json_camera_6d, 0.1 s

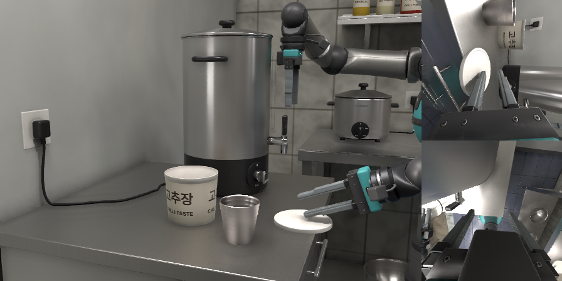R 223 -108 1164, 0 99 17, 35 -16 92, 80. L 198 131 866, -83 30 46, -34 -94 0, 26. Camera 319, 0 -99 -17
{"right": {"position": [0.223, -0.108, 1.164], "rotation": [-0.936, -0.060, 0.348, 0.353, -0.161, 0.922], "gripper": 0.080}, "left": {"position": [0.198, 0.131, 0.866], "rotation": [-0.437, 0.154, -0.886, -0.340, -0.940, 0.005], "gripper": 0.026}}

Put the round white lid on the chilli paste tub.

{"right": {"position": [0.223, -0.109, 1.165], "rotation": [-0.936, -0.060, 0.348, 0.353, -0.161, 0.922], "gripper": 0.080}, "left": {"position": [0.229, 0.131, 0.850], "rotation": [-0.429, 0.149, -0.891, -0.250, -0.967, -0.041], "gripper": 0.026}}
